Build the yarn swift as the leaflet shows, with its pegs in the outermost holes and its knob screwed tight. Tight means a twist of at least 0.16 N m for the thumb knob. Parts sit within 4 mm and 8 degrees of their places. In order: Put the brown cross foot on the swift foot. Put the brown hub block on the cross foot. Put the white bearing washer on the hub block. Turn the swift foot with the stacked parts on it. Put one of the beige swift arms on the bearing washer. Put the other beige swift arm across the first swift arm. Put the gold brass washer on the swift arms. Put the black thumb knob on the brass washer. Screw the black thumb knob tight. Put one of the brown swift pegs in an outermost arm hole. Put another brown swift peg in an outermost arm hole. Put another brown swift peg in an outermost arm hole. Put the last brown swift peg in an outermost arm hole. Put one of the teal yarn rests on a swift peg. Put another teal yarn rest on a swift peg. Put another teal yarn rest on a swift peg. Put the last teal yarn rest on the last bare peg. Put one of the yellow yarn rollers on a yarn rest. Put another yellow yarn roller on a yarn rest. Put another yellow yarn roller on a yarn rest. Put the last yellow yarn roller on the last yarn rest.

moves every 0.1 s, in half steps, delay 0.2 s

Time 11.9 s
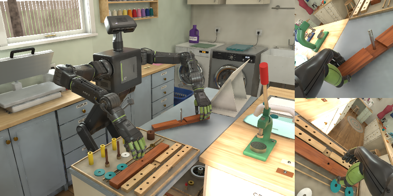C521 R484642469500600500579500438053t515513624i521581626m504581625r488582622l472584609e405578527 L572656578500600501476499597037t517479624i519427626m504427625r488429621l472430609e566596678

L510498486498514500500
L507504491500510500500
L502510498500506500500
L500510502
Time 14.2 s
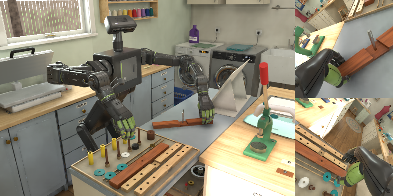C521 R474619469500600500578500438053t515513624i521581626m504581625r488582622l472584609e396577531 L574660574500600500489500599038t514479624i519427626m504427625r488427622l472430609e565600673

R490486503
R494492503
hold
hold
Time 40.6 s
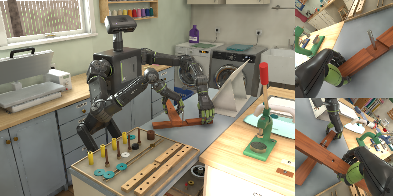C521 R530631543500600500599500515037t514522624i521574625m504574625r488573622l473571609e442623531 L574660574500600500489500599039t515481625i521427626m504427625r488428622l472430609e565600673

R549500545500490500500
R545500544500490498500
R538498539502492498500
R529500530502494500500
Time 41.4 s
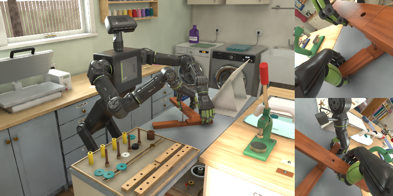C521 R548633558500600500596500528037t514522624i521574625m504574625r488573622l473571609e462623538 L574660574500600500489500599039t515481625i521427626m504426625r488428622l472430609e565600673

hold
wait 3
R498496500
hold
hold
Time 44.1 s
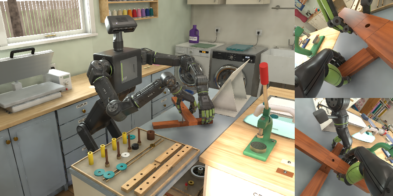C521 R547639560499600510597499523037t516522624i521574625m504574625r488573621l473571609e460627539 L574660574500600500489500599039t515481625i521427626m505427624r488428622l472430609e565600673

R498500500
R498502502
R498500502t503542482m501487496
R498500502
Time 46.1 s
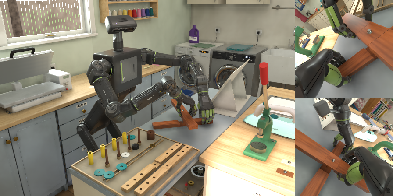C521 R548643559499599511597498524037t515522624i521574625m504574625r488573621l473571609e458630540 L574660574500600500489500599039t515481625i521427626m505427624r488428622l472430609e565600673

R498502502498500500500
R498506502
R498508502498500500500
R498508502
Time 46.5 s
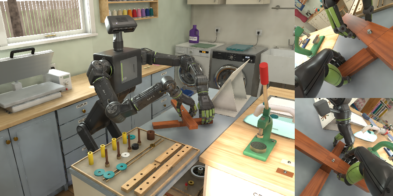C521 R548644559499599511597498524037t515522624i521574625m504574625r488573621l473571609e458630540 L574660574500600500489500599039t515481625i521427626m505427624r488428622l472430609e565600673

R498506502498500500500
R498506502
R498508502
R498508502
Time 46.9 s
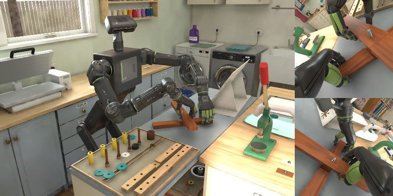C521 R548646559499600509597499524037t515522624i521574625m504574625r488573622l473571609e458631540 L574660574500600500489500599039t515481625i521427626m505427624r488428622l472430609e565600673

R498506502
R498506500498500500500
R498508500
R498508500 Lt500482496m500501500r500503499
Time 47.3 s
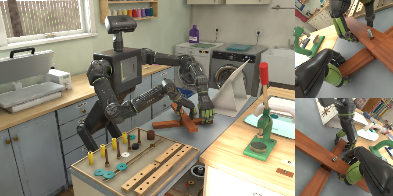C521 R548648560499600509597499524037t515522624i521574625m504574625r488573622l473571609e457632541 L574660574500600500489500599039t515481625i521427626m505427624r488428622l472430609e565600673

R498508500
R498510500
R498510502
R498508502
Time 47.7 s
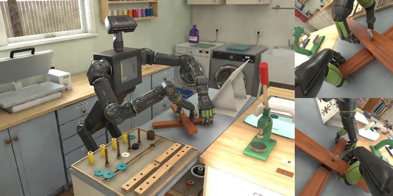C521 R548651559499600508597500524037t515522624i521574625m504574625r488573622l473571609e457633541 L574660574500600500489500599039t515481625i521427626m505426624r488428622l472430609e565600673

R498504502
R498502502
R498502502
R498504502
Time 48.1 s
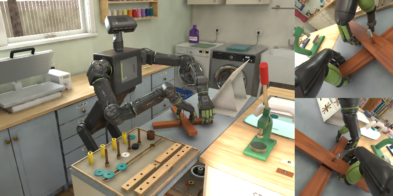C521 R548653559498600508597500524037t515522624i521574625m504574625r488573622l473571609e456634541 L574660574500600500489500599039t515481625i521427626m505426624r488428622l472430609e565600673

R498504502
R498504502
R500504502
R500504502
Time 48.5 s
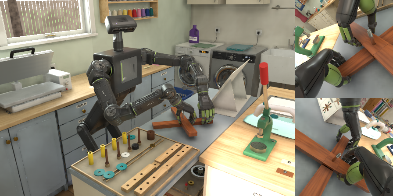C521 R548655560498600508597500524037t515522624i521574625m504574625r488573622l473571609e456635541 L574660574500600500489500599039t515481625i521427626m505426624r488428622l472430609e565600673

R498502502
R498502502
R498502502
R498504502
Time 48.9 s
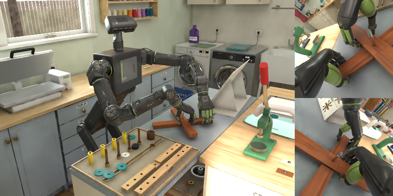C521 R548656560498600508597500524037t515522624i521574625m504574625r488573622l473571609e456635542 L574660574500600500489500599039t515481625i521427626m505426624r488428622l472430609e565600673

R498504502
R498502500
R498504500
R498504500
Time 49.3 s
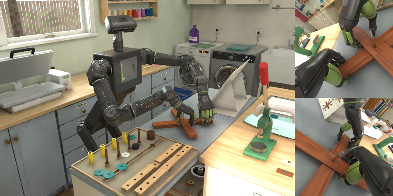C521 R548658560498600508597500524037t515522624i521574625m504574625r488573622l473571609e455636542 L574660574500600500489500599039t515481625i521427626m505426624r488428622l472430609e565600673

R498504502
R498504502
R498504502
hold
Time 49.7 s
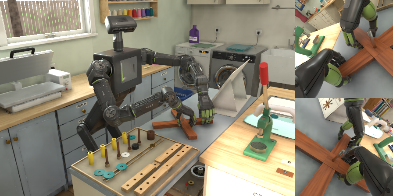C521 R548659560498600508597500524037t515522624i521574625m504574625r488573622l473571609e455636542 L574660574500600500489500599039t515481625i521427626m505426624r488428622l472430609e565600673

R498504502500500500500
hold
R498496502
hold
R500498502
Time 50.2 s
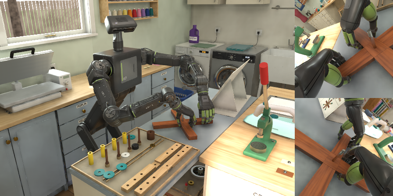C521 R548659560499600508597499524037t515522624i521574625m504574625r488573622l473571609e455637542 L574660574500600500489500599039t515481625i521427626m505426624r488428622l472430609e565600673

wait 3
Rt503539485i499476493m500489497r500496499
Rt500529491i499488498m500491498r500492498
Rt499509500i500503502m501503500r501481490l501495499
Rt500488503i502520502m501515502r502471475l504478487
Rt499471499i503527499m501523501r502468456l507467466
Rt500476498m501526500r504473454l505477457
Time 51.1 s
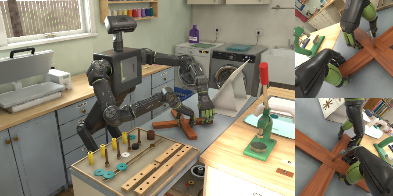C521 R548659560499600508597499524039t515520624i521575626m504574625r487572621l473569609e455637542 L574660574500600500489500599039t515481625i521427626m505426624r488428622l472430609e565600673

R496498499t500483497i501512497m501519498r502493470l501493469
Rt501491498r500499490l500501484
hold
Ri500502500r500500498l500500496
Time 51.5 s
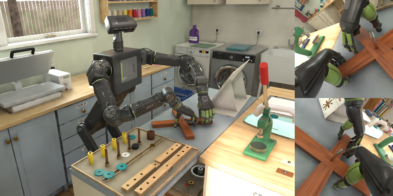C521 R548659559499600508597499524095t515492624i524602625m506603626r490540572l479538566e455636542 L574660574500600500489500599039t516481625i522427626m504426625r488427622l472430609e565600673

Rr500501497l500500498
Ri500501500
R498496502t500507501i500490501m500492500r500500498
R498490502t500512501i500485501m500488500
R498482502t500514501i500487500m500488500
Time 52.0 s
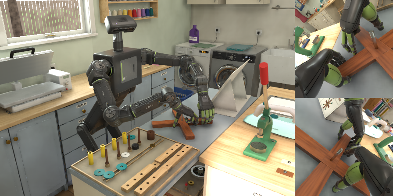C521 R548659559499600508597499524096t515487623i524606624m506606625r490541567l479539559e455637542 L574660574500600500489500599039t516481625i522427626m504426625r488427622l472430609e565600673

R498470502t500512500i500490500m500488500
R498460500500502500500t500505500i500495500m500495500
R491450497500504500500t500505500i500496500m500495500
R481446495498506500500t500505500i500499500m500499500
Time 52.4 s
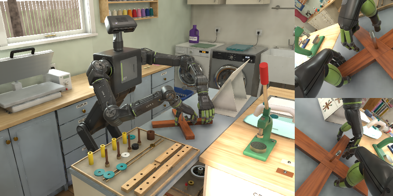C521 R548656560499600508597499524073t515503624i524589625m506592625r490540566l479539559e455635542 L574660574500600500489500599039t516481625i522427626m504426625r488427622l472430609e565600673

R470454486498512500500t500515500i500495500m500494500r500500498l500500499
R460470480498518500500t500506500i500497500m500497500r500500499l501500500
R456484476498520500500t500497500i500501500l500500501
R456488476498520500500r500500501l500500501
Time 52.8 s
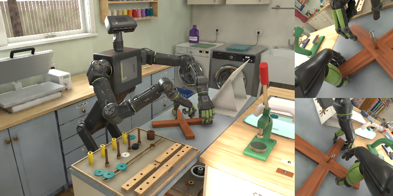C521 R544645558499600507598499518060t515511624i524585625m506587625r490540566l479539559e454631539 L574660574500600500489500599039t516481625i522427626m504426625r488427622l472430609e565600673

R456490476498520502500i500502500
R456490474496520503500
R456490474496520501500
R456490474498520500500
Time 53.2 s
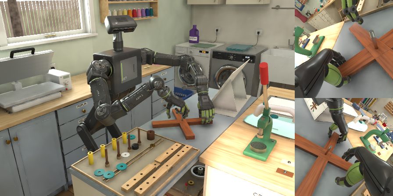C521 R534643552500600506600500502062t515509624i524585625m506585625r490540566l479539560e445631535 L574660574500600500489500599039t515481625i522427626m504426625r488427622l472430609e565600673

R455492472498520502500
R458490474498520502500
R456488474498520500500
R452490477496520501500
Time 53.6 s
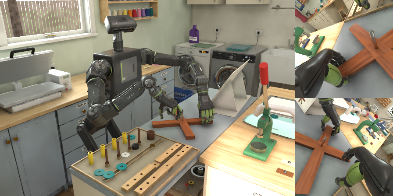C521 R525641545500600504599500487062t515508624i524585625m506585625r490540566l479539560e436630533 L574660574500600500489500599039t515481625i522427626m504426625r488427622l472430609e565600673

R452490477496520501500
R454490477498520502500
R454496477498520502500
R456506476498518500500
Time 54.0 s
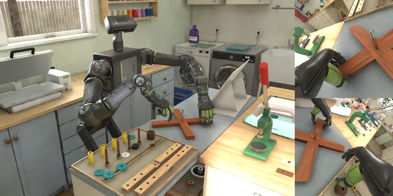C521 R514639539501600501596500471062t515508624i524585625m506585625r490540566l479539560e426628531 L574660574500600500489500599039t515481625i522427626m504426625r488427622l472430609e565600673

R462520475498514500500
R470528476498510500500
R479530483500506500500
R486528490500504500500
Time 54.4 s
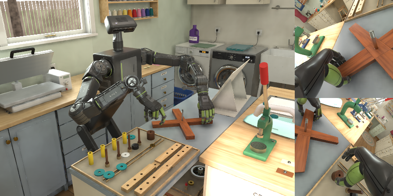C521 R505641534500600500591500459062t515508624i524585625m506585625r490540566l479539560e415626531 L574660574500600500489500599039t515481625i522427626m504426625r488427622l472430609e565600673

R491520493
R493510497
hold
hold
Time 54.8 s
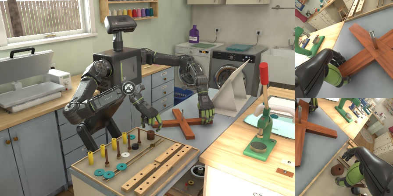C521 R501647530500600500590500455062t515508624i524585625m506585625r490540566l479539560e409626532 L574660574500600500489500599039t515481625i522427626m504426625r488427622l472430609e565600673

hold
R498502502
R498508502500502500500
R500516502
R501522504
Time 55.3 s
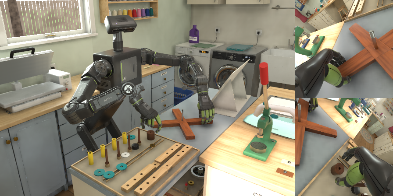C521 R501648530500600500590500455062t515508624i524585625m506585625r490540566l479539560e408626532 L574660574500600500489500599039t515481625i522427626m504426625r488427622l472430609e565600673

R501522504
R498518502
R498514502
R500508502
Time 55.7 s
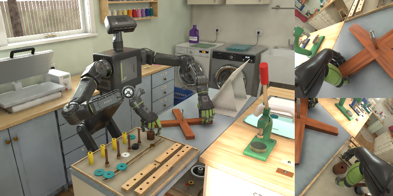C521 R501653530500600500589500455062t515508624i524585625m506585625r490540566l479539560e407628533 L574660574500600500489500599039t515481625i522427626m504426625r488427622l472430609e565600673

hold
hold
hold
Rt500505500i500495500m500495500
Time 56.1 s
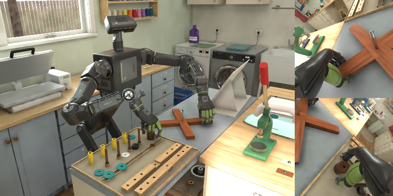C521 R501656530500600500589500455062t515508624i524585625m506585625r490540566l479539560e406629534 L574660574500600500489500599039t515481625i522427626m504426625r488427622l472430609e565600673

hold
Rt500505500i500495500m500495500
Rt500504500i500495500m500495500 Lt501482496i499514496m500503499r501503500
Rt500504500i500495500m500495500
Rt500504500i500495500m500495500
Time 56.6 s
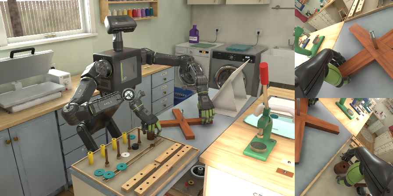C521 R501656530500600500589500455052t515513624i524580625m506580625r490540566l479539560e406629534 L574660574500600500489500599039t515481625i521427626m504426625r488427622l472430609e565600673

Rt500504500i500495500m500495500
Rt500504500i500495500m500495500
Rt500504500i500495500m500495500
Rt500504500i500495500m500495500
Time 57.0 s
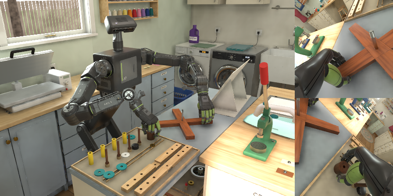C521 R501656530500600500589500455042t515517624i524574625m506574625r490540566l479539560e406629534 L574660574500600500489500599039t515481624i521428625m504426624r488427622l472430609e564600673

Rt500505500i500495500m500495500
Rt500502500i500499500m501500500
Rt500508499i500497499m500498499r500500499l500500499
Rt501515497i499494498m500495498r500500497l501500497
